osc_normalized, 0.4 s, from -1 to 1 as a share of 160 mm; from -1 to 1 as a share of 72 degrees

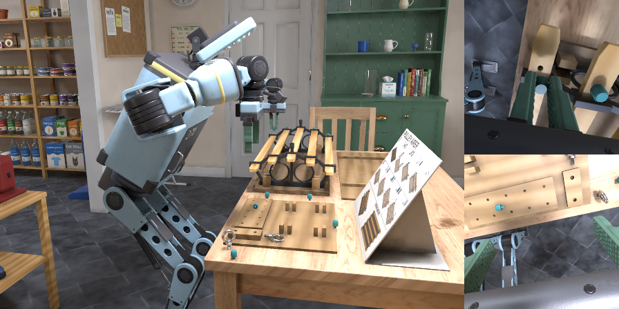R 402 -380 1007, 0 0 -100, 0 -100 0, 110. L 354 552 896, 0 -1 -100, 100 0 0, 15. Base. Camera 595 -1508 1250, -21 95 -23, 98 21 -2

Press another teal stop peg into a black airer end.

[0.000, 0.000, 0.000, 0.000, 0.000, 0.000, -1.00, -0.006, 0.012, -0.083, 0.000, 0.000, 0.000, 1.00, 0.000, 0.000, 0.000]
